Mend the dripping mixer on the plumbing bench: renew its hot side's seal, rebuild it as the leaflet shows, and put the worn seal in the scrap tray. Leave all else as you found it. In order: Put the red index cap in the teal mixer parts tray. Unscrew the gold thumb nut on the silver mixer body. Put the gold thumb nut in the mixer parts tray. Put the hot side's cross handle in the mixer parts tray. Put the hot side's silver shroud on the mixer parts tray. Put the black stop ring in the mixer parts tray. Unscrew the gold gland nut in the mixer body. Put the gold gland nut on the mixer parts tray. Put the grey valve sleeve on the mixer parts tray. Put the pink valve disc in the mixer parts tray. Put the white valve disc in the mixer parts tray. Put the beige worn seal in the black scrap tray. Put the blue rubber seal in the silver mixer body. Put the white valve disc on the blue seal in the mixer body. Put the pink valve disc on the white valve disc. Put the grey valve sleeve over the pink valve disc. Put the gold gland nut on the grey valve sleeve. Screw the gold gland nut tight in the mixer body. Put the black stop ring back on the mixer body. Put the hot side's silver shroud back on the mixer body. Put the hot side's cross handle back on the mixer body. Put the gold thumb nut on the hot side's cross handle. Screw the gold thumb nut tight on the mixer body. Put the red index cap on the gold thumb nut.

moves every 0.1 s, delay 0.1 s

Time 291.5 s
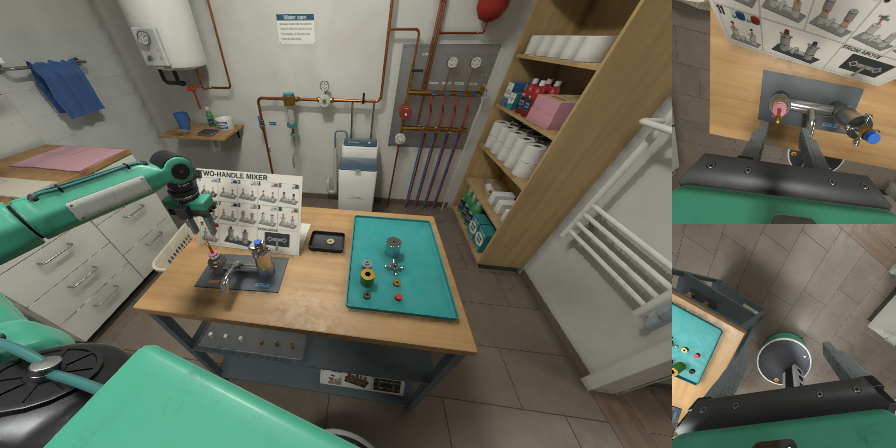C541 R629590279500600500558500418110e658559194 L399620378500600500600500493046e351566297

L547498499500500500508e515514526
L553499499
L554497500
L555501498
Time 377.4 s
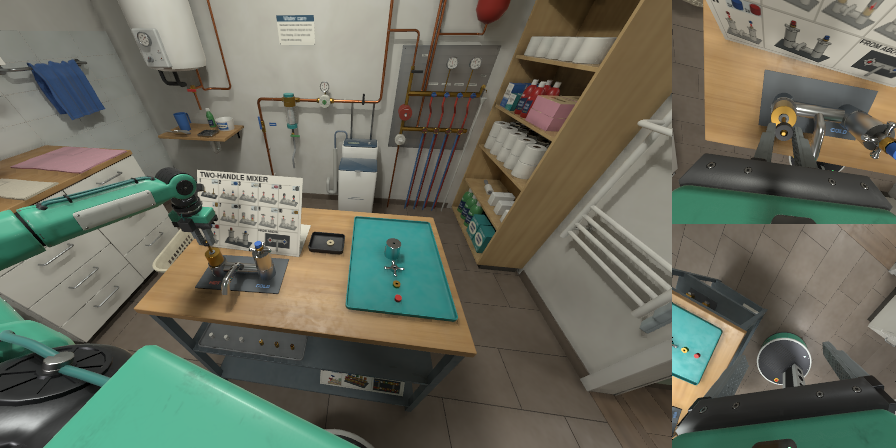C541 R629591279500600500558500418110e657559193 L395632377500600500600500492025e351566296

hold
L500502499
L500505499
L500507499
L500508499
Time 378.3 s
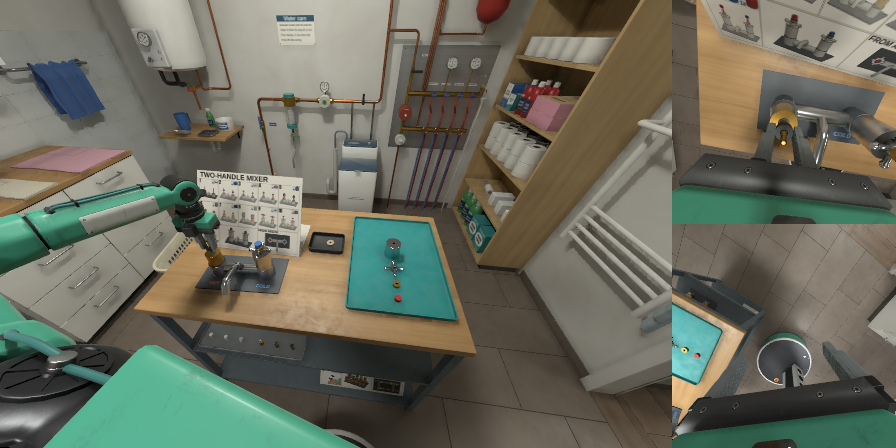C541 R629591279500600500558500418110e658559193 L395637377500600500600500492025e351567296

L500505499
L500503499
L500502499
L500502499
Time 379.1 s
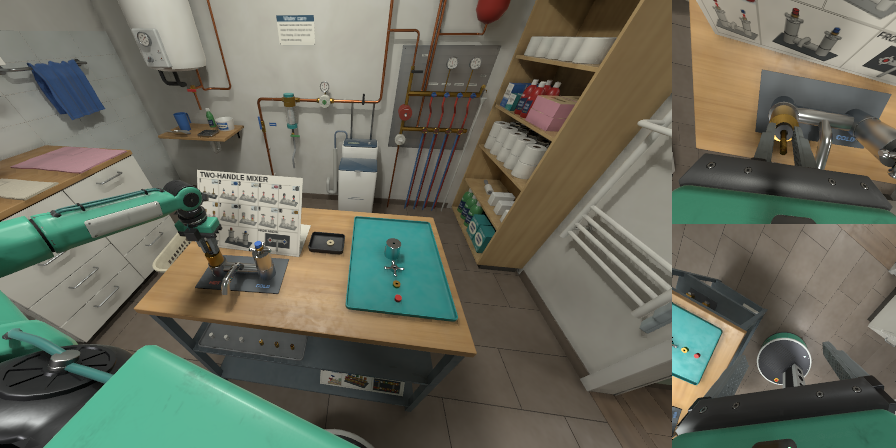C541 R629591279500600500558500418110e658559193 L395641377500600500600500493025e351568297

hold
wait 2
L500501499
L499499499500500500519
hold
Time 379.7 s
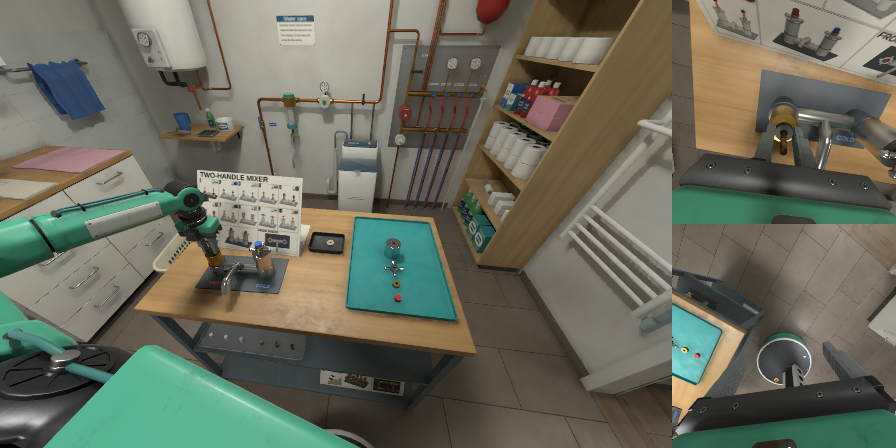C541 R629592279500600500558500418110e657559193 L395641377500600500600500493025e351568297

hold
hold
hold
hold
L500495499
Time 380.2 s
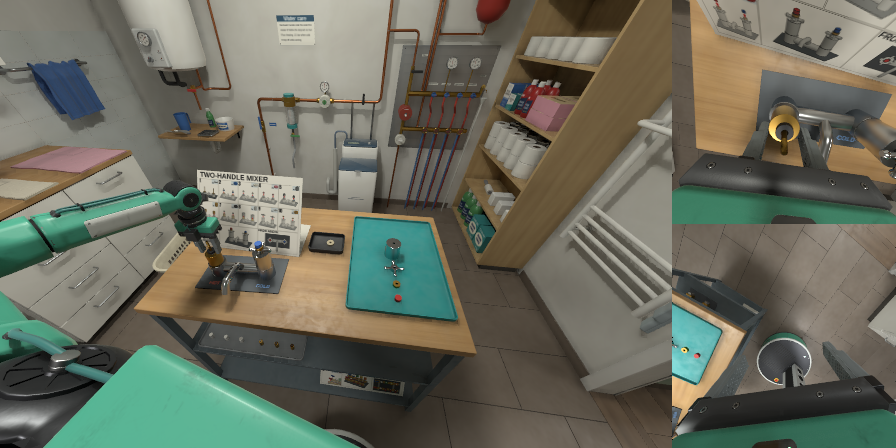C541 R629591279500600500558500418110e657559193 L394641377500600500600500493044e351568297

L500489499
L500482499
L500476498
L500472499
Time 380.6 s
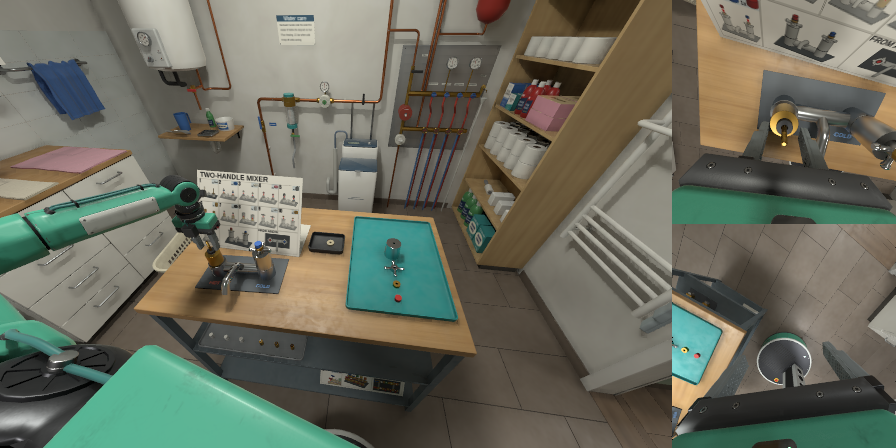C541 R629591279500600500558500418110e658559193 L394636377500600500600500493044e351567296

L501471500
L503474500
L507476500
L517484501
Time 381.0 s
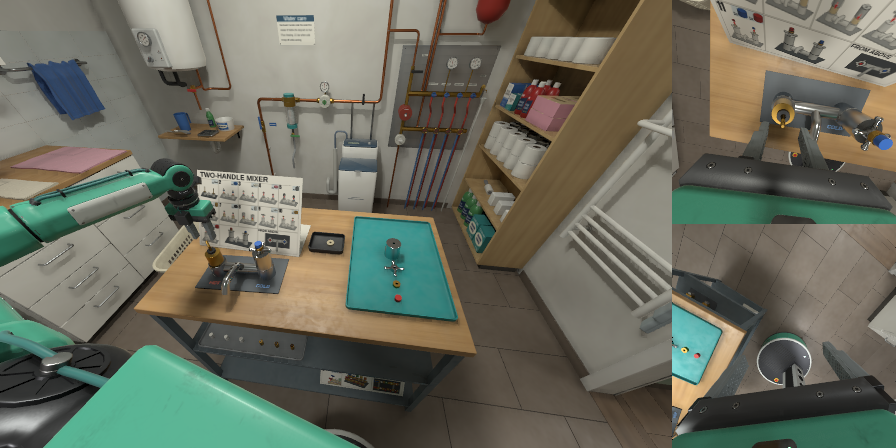C541 R629591279500600500558500418110e658559193 L395625378500600500600500493044e351565296

L527492502
L538498503
L546499504
L552499506e522522533
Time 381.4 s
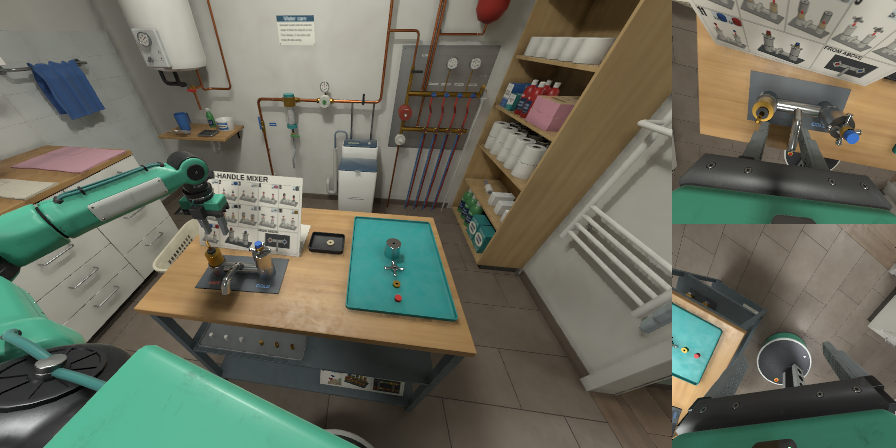C541 R629591279500600500558500418110e658559193 L408622379500600500600500493044e354570302

L555499506500500500532
L556499506
L556500506
L555500506
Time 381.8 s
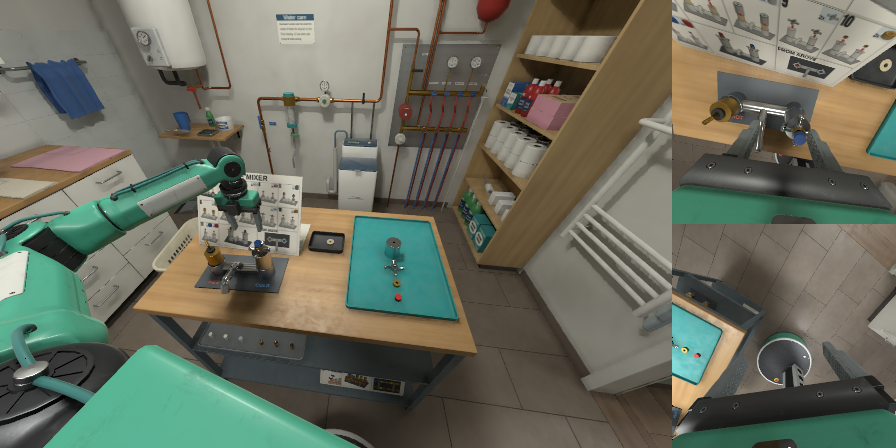C541 R629590279500600500558500418110e657559193 L432620382499600500600501493076e364578316

L554501505
L554502505
L554504505
L554505506
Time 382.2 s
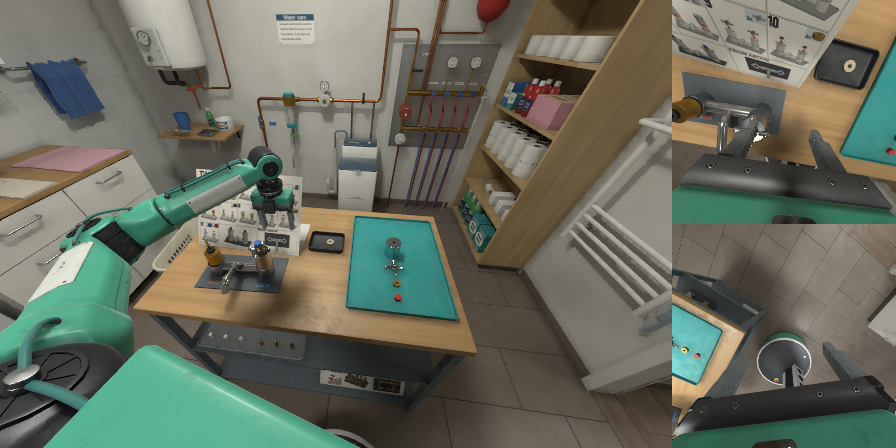C541 R629590279500600500558500418110e657559193 L455621385499600500600501493076e380586330

L554507506e544509524
L554509505
L553509505
L553510505
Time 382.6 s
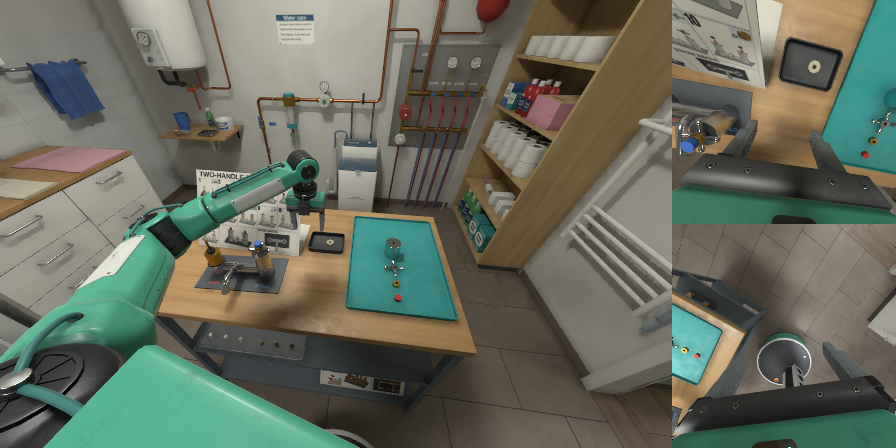C541 R629591279500600500558500418110e657559193 L479626388499600500600501493076e399591340

L553509506
L553509506
L553509506
L553509506e550499509
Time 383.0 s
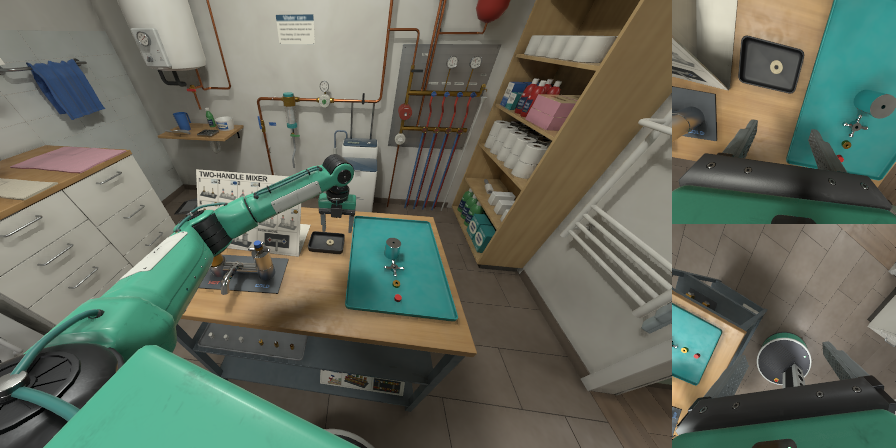C541 R629591279500600500558500418110e657559193 L502630391499600500600501493076e419594347

L553508506
L552507507
L552508506
L552509506
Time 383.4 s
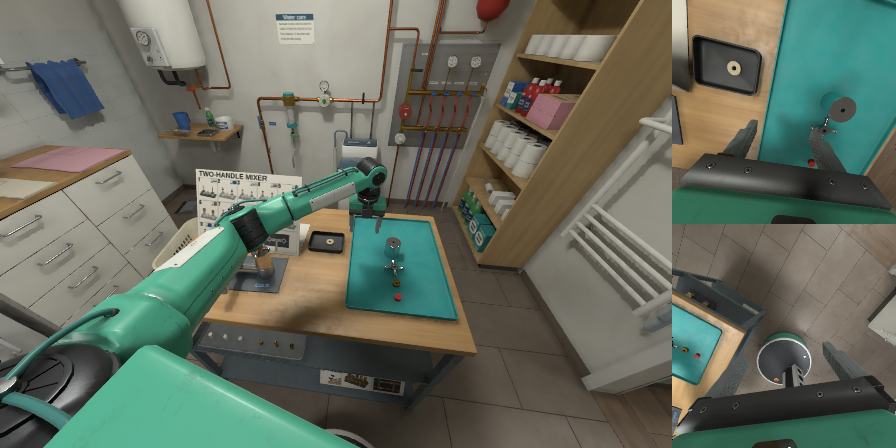C541 R629590279500600500558500418110e657559193 L525633394499600499600501493076e441592350

L551510507
L545510506
L537512505
L525516503
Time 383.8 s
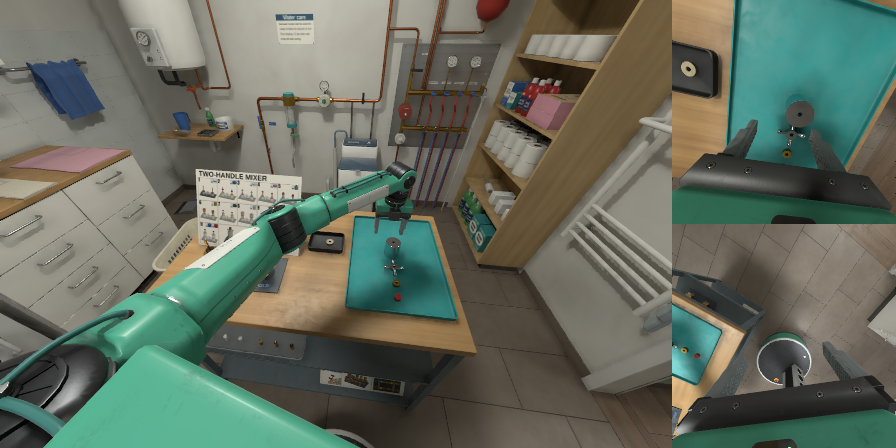C541 R629590279500600500558500418110e656559193 L546638396499600499600501493076e465590347

L514518502
L504516501
L500510501
L498506500
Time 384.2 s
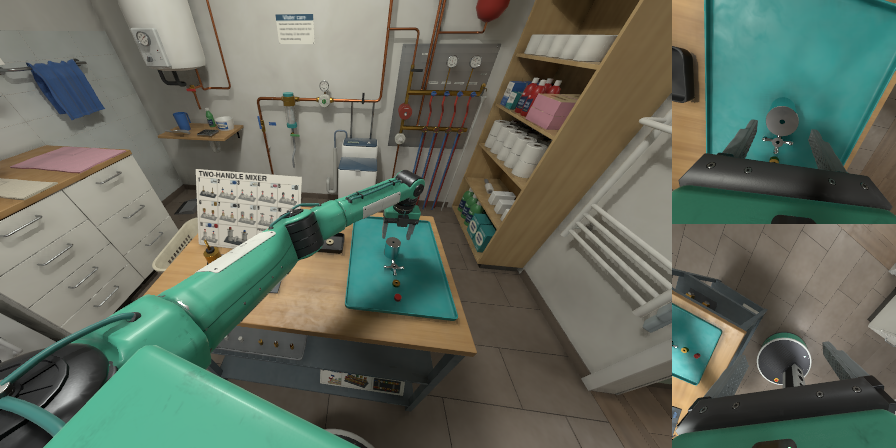C541 R629590279500600500558500418110e657559193 L552645397499600500600501493076e476590344

L498504499
L498504499e502498499
L498503499
L498502499
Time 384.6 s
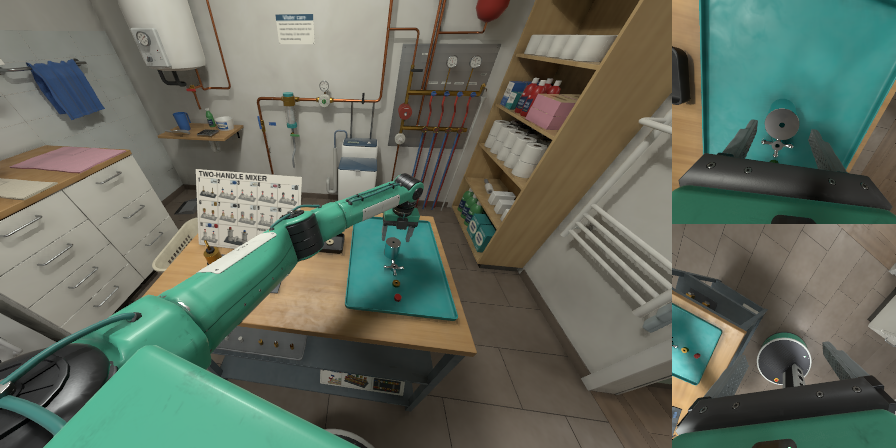C541 R629591279500600500558500418110e657559193 L552648398499600500600501492076e476591343

L498503499
hold
hold
hold
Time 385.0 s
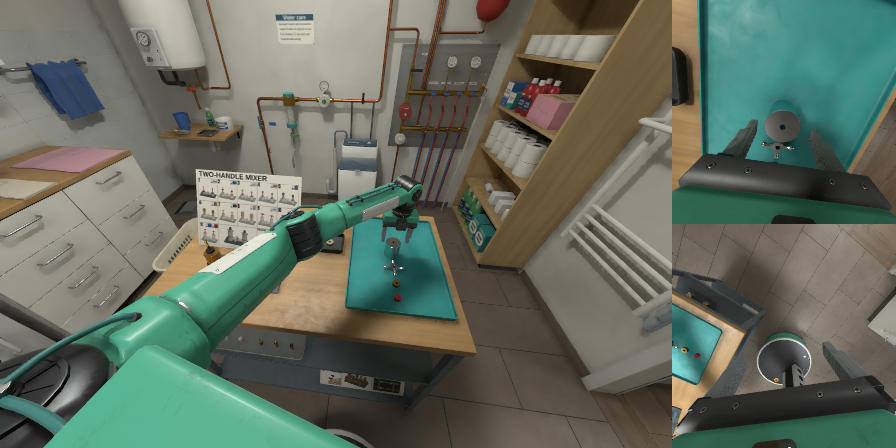C541 R629591279500600500558500418110e657559193 L552649398499600500600501493076e476591343

hold
hold
L497499499
hold
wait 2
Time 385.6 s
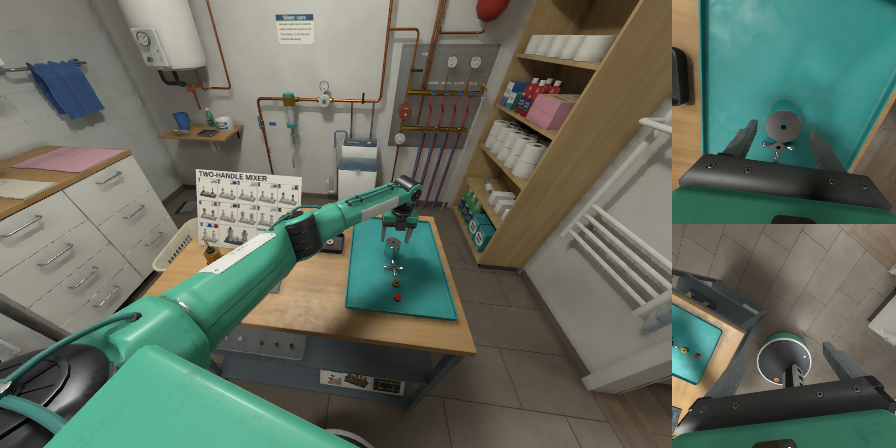C541 R629591279500600500558500418110e657559193 L551649398500600500600500493076e475591343

L499502499
L498505499
L498508499
L498509499
L498509498
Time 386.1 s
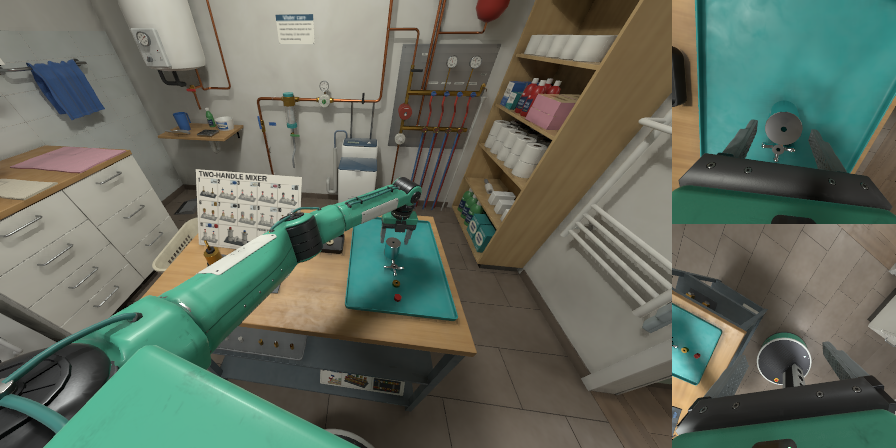C541 R629591279500600500558500418110e657559193 L551651398499600500600501493076e475592343

L498509498
L498509499
L498508499
L498505499
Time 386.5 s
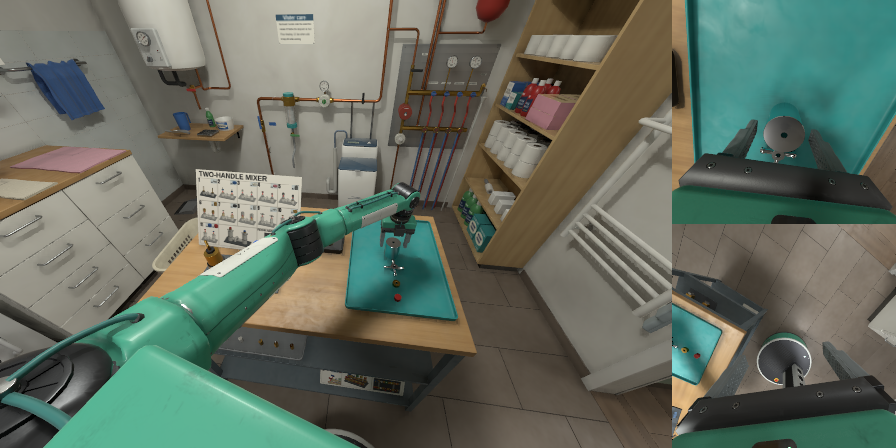C541 R629591279500600500558500418110e657559193 L551656397499600500600501492076e476594342

L498503499
hold
hold
L499498499500500500494
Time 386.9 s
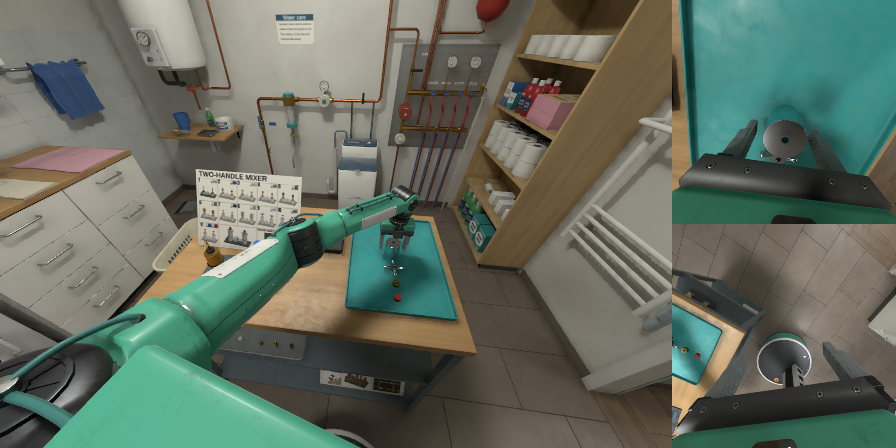C541 R629591279500600500558500418110e657559193 L551658397499600500600501493076e476595342

hold
L499499499500500499494
hold
L498499499500500500494
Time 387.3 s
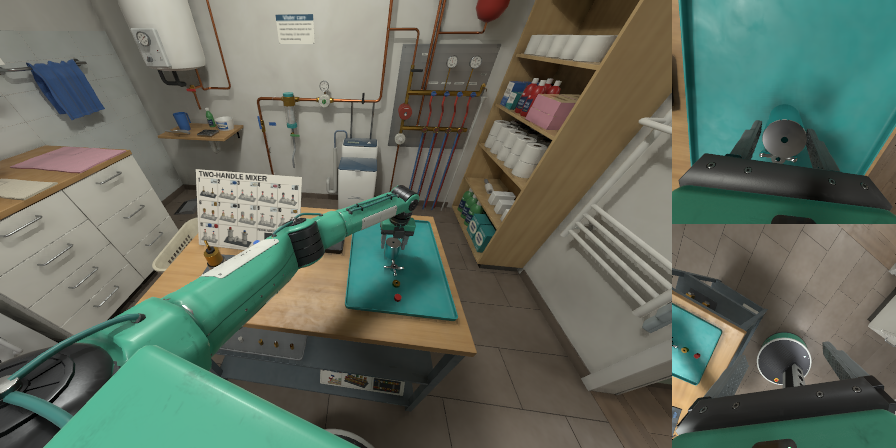C541 R629591279500600500558500418110e657559193 L551658397500600500600500493064e476595342

hold
L499498499501500500494
hold
L498499499500500500494
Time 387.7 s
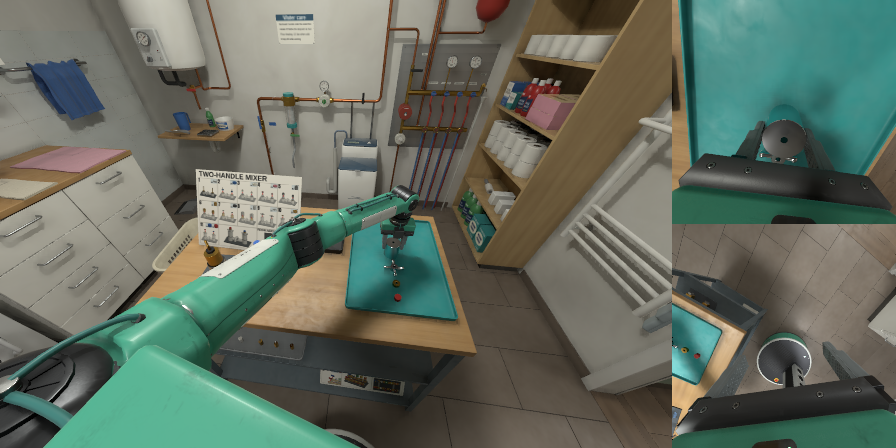C541 R629591279500600500558500418110e657559193 L551658397500600500600500493055e476595342

hold
hold
hold
L499495499
L499492499
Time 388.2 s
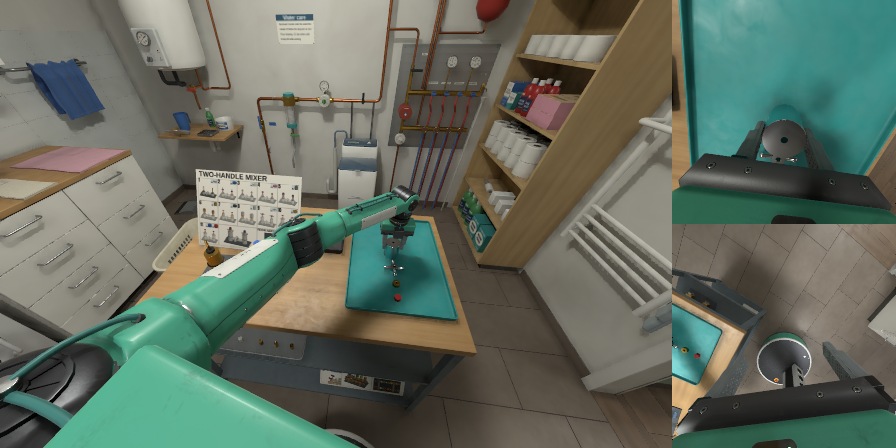C541 R629591279500600500558500418110e657559193 L551658397500600500600500493054e476595342

L498489500
L498486500
L498479499
L498473498
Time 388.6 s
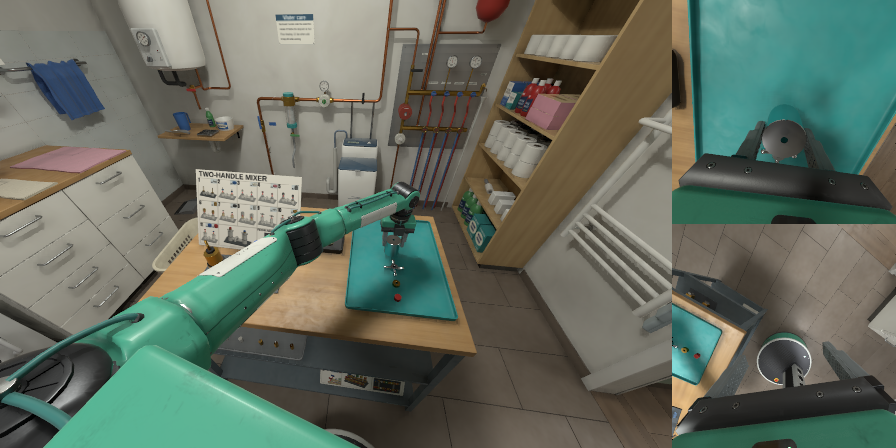C541 R629591279500600500558500418110e657559193 L551654398500600500600500493054e475594343

L497467498
L494463498
L486465497e486486508
L478471497
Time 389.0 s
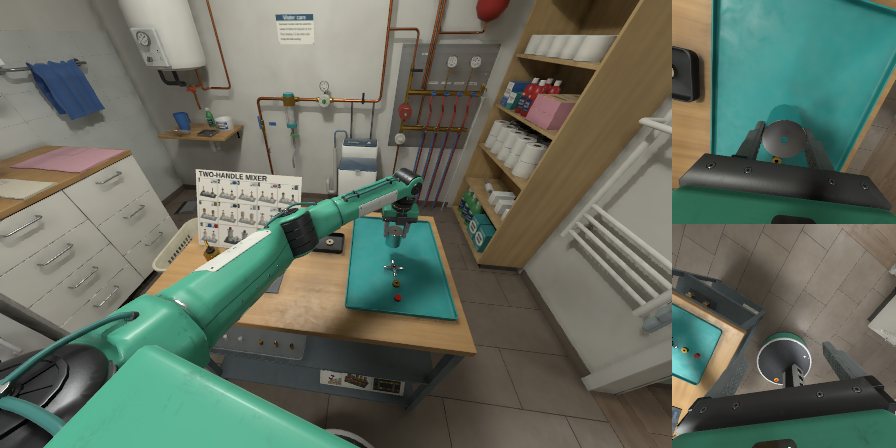C541 R629591279500600500558500418110e657559193 L550641397500600501600500493054e472590345

L467478496
L457485494
L450487493
L447487493
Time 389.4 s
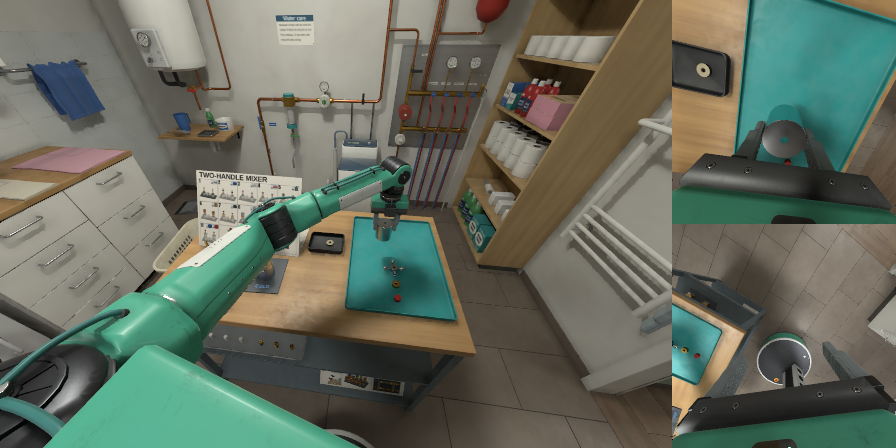C541 R629592279500600500558500418110e656559193 L537632396500600501600500492054e457590349

L446486492e449501503
L446486492
L446487493e450493499
L447488493e449486497
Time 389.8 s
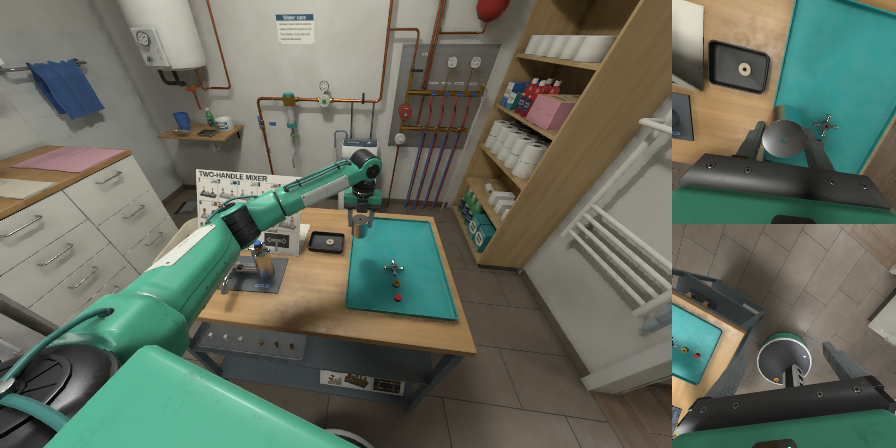C541 R629591279500600500558500418110e657559193 L515626393500600501600500492054e434590350

L446488492
L446487492
L446488493
L446487493
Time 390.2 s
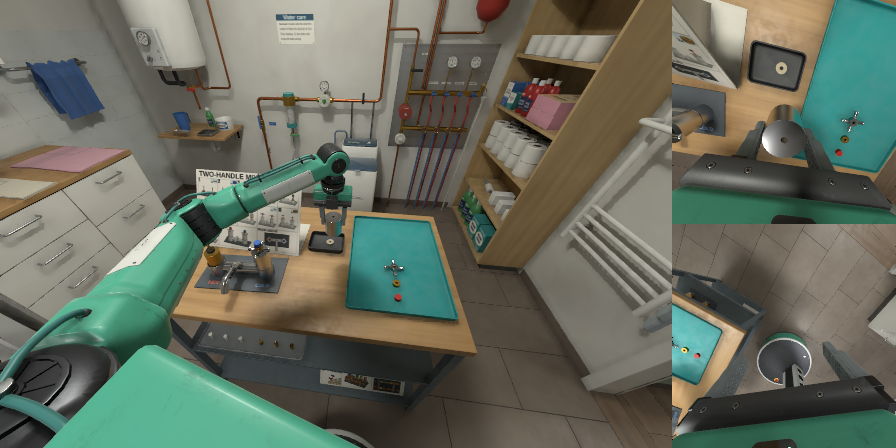C541 R629590279500600500558500418110e657559193 L493620389500600501600500493054e412586347

L445487493
L445487493e457489481
L446488493
L446489492
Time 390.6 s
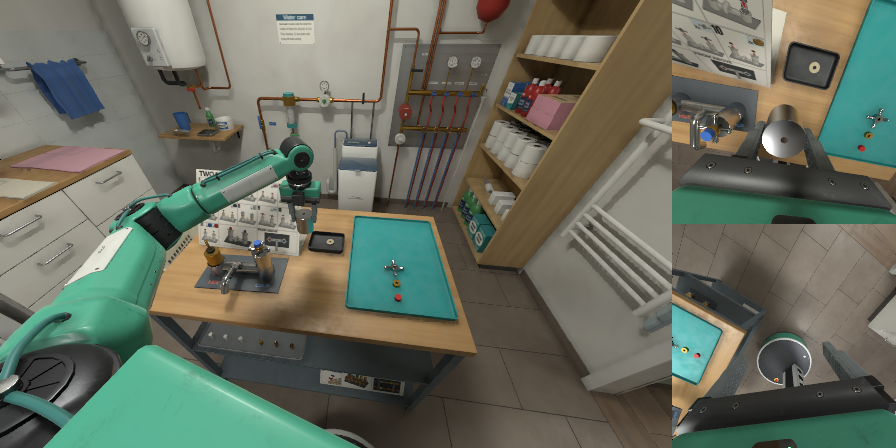C541 R629591279500600500558500418110e657559193 L470616387500600501600500492054e393583339

L446492492
L447493493
L448495493
L448497494
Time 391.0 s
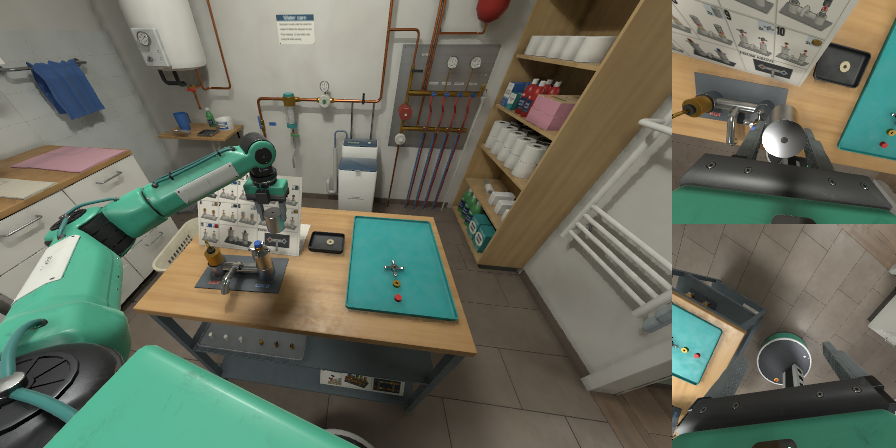C541 R629591279500600500558500418110e657559193 L447612384500600500600500492054e376579328

L450499493
L453499493
L456499493
L456498493
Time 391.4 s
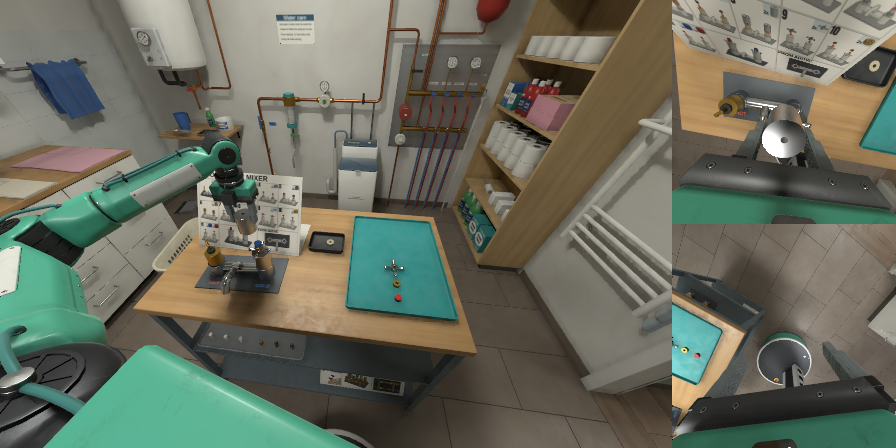C541 R629591279500600500558500418110e657559193 L426612381500600500600500492054e363574315

L455498494
L455498494
L459499494
L464499494
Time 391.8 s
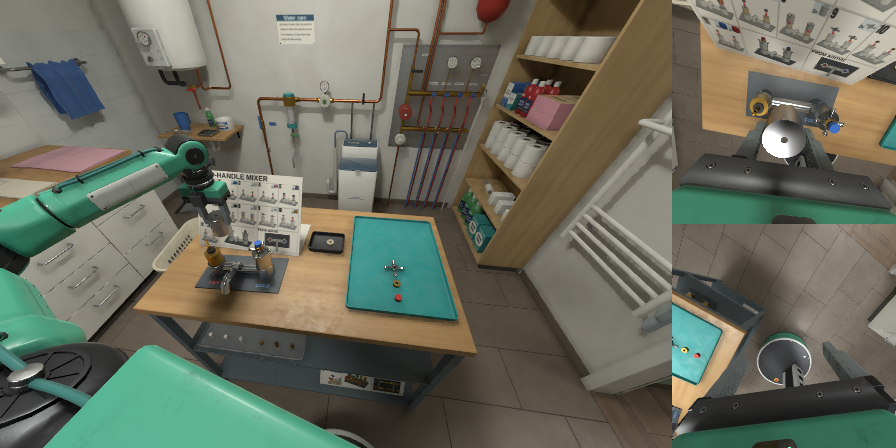C541 R629591279500600500558500418110e657559193 L407612379500600500600500492054e354568303

L473503495
L482508497
L490511498
L496512498
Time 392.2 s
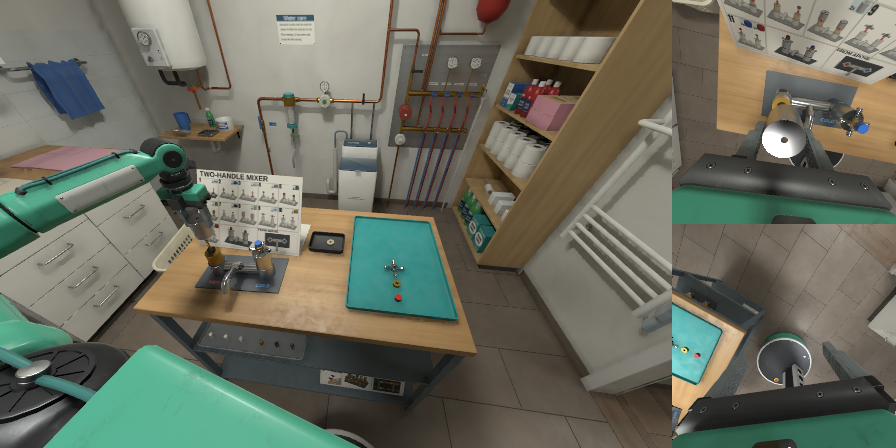C541 R629591279500600500558500418110e658559193 L395614377500600500600500492054e351564296

L499511498
L500509499
L500509499
L500510499
